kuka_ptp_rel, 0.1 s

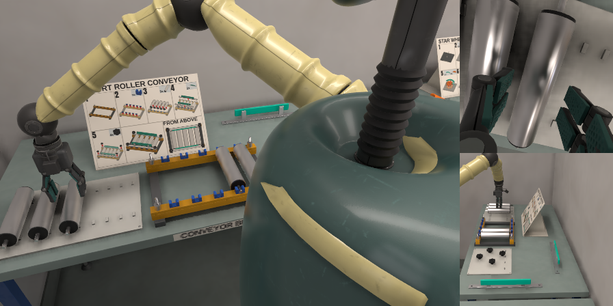R joints 119 -1 44 82 -46 -56 -91, 788 140 77, -1 0 -100, -54 -84 1, 66. Torso joints 604. Base. Camera -18 330 659, 55 -62 -56, -75 -66 -2

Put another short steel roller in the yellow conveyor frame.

; hold
